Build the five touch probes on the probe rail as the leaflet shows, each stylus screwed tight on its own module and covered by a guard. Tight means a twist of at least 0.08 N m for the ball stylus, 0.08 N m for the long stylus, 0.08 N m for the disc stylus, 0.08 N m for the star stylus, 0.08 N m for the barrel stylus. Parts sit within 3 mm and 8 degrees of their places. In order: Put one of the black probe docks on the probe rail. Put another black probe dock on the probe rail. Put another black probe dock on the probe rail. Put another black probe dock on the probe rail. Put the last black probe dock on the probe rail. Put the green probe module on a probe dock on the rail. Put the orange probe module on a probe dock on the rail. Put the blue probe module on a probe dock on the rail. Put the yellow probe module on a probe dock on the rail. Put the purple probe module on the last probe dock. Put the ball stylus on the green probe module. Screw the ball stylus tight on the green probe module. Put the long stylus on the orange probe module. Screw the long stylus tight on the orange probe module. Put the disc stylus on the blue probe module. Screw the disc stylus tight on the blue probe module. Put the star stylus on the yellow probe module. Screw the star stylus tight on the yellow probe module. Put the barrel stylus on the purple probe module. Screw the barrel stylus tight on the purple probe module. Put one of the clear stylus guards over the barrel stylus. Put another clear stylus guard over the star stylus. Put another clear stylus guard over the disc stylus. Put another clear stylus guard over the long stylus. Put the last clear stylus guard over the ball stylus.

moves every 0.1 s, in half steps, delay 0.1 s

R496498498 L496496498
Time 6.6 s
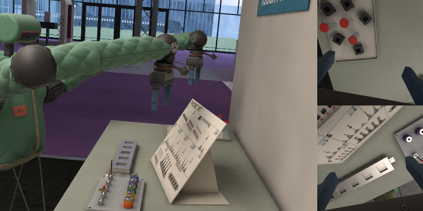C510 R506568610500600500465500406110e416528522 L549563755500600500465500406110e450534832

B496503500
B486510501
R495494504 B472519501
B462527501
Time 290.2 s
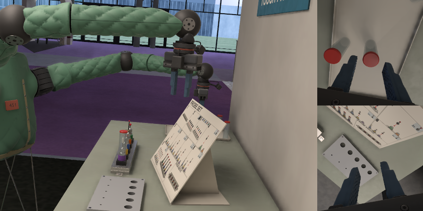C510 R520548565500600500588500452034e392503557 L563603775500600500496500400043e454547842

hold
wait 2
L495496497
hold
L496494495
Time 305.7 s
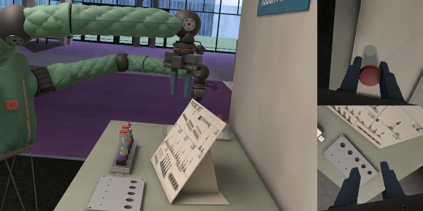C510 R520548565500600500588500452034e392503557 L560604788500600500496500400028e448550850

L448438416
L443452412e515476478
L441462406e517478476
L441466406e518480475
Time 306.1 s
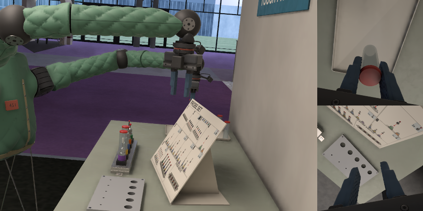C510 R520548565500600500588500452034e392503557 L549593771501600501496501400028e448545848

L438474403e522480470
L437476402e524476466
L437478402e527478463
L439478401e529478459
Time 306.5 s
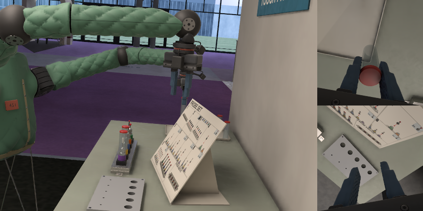C510 R520548565500600500588500452034e392503557 L537588751500600501496501400028e449540844

L440484402e531478455
L440486405e531476452
L437486402e533474448
L438488403e535476444
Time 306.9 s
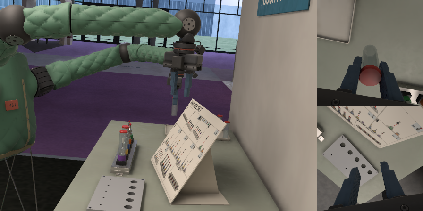C510 R520548565500600500588500452034e392503558 L525585731500600501496501400028e453535838

L439490401e535476441
L440490405e535476439
L438492403e535474434
L440492405e535476429
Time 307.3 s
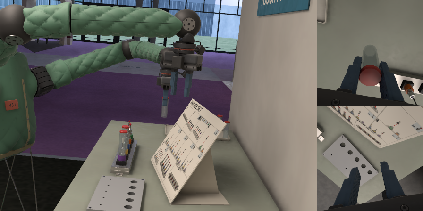C510 R520548565500600500588500452034e392502558 L512584711500600501496501400028e459529828

L439494401e536476423
L440494402e535476421
L438496403e533478420
L438496403e532478415
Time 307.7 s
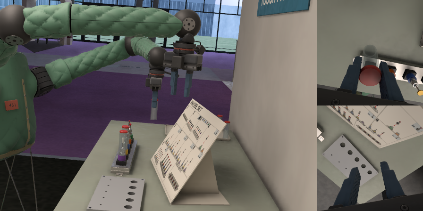C510 R520548565500600500588500452034e392502558 L500583691500600501496501400028e464523814

L437498402e530478409
L439496401e529480405
L440498405e526484405
L441498406e524486404
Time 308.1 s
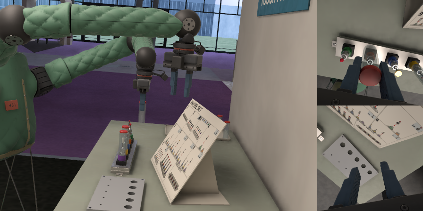C510 R520548565500600500588500452034e392502558 L488583671500600501496501400028e469517798

L448500419e520490415
L456500432e517494425
L469500455
L482500474
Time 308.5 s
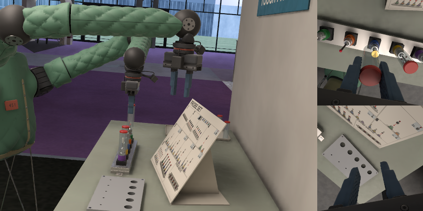C510 R520548564500600500588500452034e392502558 L478584655500600501496501400028e471512781

L491498489
hold
hold
L497498502
hold
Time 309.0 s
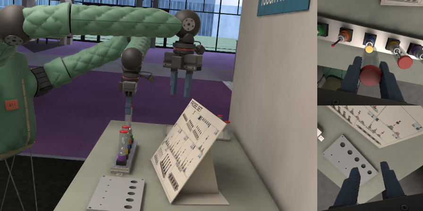C510 R520548564500600500588500452034e392502558 L476584652500600500496500400028e472512777

hold
L499498506
hold
hold
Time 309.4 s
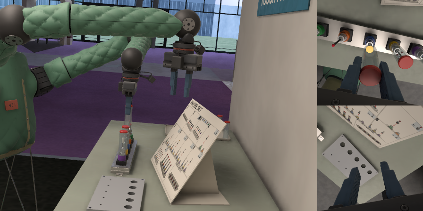C510 R520548564500600500588500452034e392502558 L476584653500600500496500400028e472512778

hold
L496510501
L496526501
L496546501
L498554501e516528488
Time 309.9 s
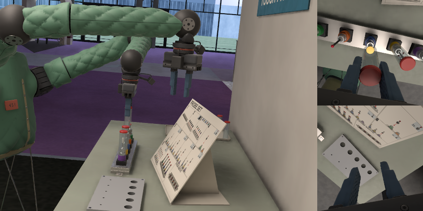C510 R519548564500600500588500452034e392502558 L476587653500600500496500400028e473513778

L498550501
L498536501
L497526502
L497518502
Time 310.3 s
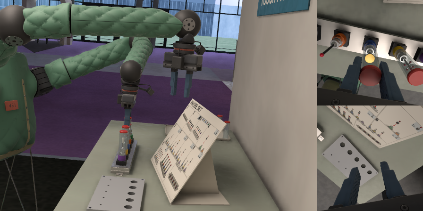C510 R520548564500600500588500452034e392503558 L476597653500600500496500400028e475517776

L498514501
L498512501
L498508501
hold
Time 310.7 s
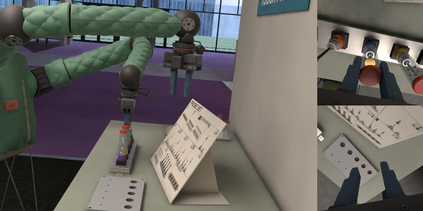C510 R520548564500600500588500452034e392502558 L476601653500600500496500400028e476519776

hold
L498500501500500500514
hold
hold
hold
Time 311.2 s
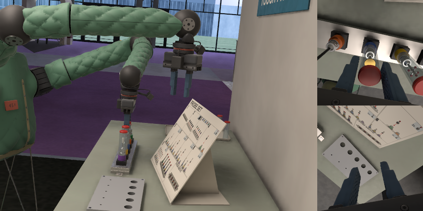C510 R520548564500600500588500452034e392503558 L476602653500600500496500400043e476519776

L497490502
L497476502
L498458501e497490500
L498440501e493482498
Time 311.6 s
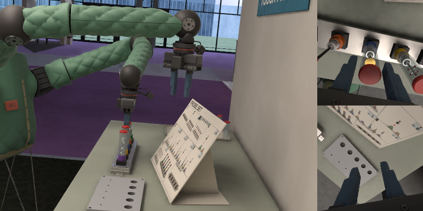C510 R520548564500600500588500452034e392502558 L476600653500600500496500400042e475519776

L506436511e491484507
L520452528e495498522
L540470550e496512544
L557482572e496522559
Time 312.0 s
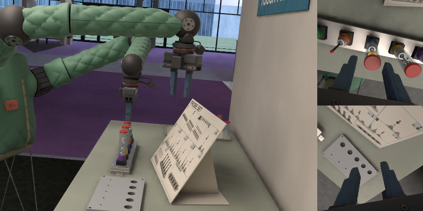C510 R519548564500600501588500452034e392502558 L477589655500600500496500400042e473514780

L566488586e495530571
L569492590e494532569
L571496589e493532565
L571498589e491532563
